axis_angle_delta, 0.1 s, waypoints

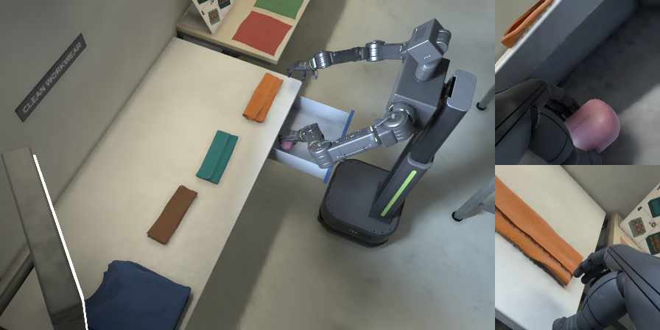R 574 -133 883, 9 0 -100, 100 0 9, 55, tips 13 5 105, 18 73 105, 3 73 105, -11 73 102, -23 75 92. L 500 117 697, 12 0 -99, -99 -1 -12, 50, tips 13 -8 104, 17 -70 105, 3 -70 105, -10 -69 103, -23 -66 92. Base. Camera 262 1352 2641, 17 -46 -87, -92 -39 3

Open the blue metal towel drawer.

right position: 3.8 1.0 0.0; rotation: -0.03 -1.00 -0.02 0.6; gripper: 5.6; thumb: 0.0 0.1 0.0; index: 0.0 0.0 0.0; middle: 0.0 0.0 0.1; ring: 0.0 0.0 0.0; little: 0.0 0.0 0.0
left position: 0.9 -0.1 -1.1; rotation: -0.23 -0.90 0.38 0.1; gripper: 3.5; thumb: 0.0 -1.9 -0.2; index: 0.0 0.9 0.0; middle: 0.0 0.5 0.0; ring: 0.0 0.3 0.0; little: 0.0 0.0 0.0
base: 0.0 0.0 0.0
